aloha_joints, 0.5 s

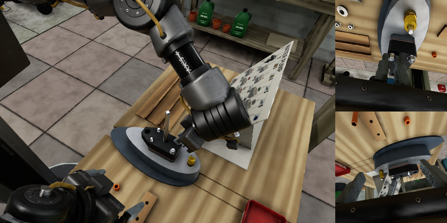R joints 86 27 -98 118 -47 -17 100, 469 -9 992, 17 56 -81, -96 29 0, 110. L joints 96 -3 -144 51 -76 54 -61, 553 199 946, -45 12 -88, -25 -97 0, 12. Torso joints 799. Base. Camera 602 -128 1468, -18 61 -77, 94 34 5
[1.675, -0.048, -2.517, 0.892, -1.325, 0.949, -1.062, 0.11, 1.499, 0.464, -1.708, 2.063, -0.826, -0.297, 1.753, 1.00, 0.799, 0.000, 0.000, 0.000]

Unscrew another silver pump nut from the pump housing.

[1.659, 0.086, -2.370, 0.923, -1.288, 0.937, -0.683, 0.00, 1.494, 0.465, -1.710, 2.061, -0.822, -0.301, 1.746, 1.00, 0.801, 0.000, 0.000, 0.000]
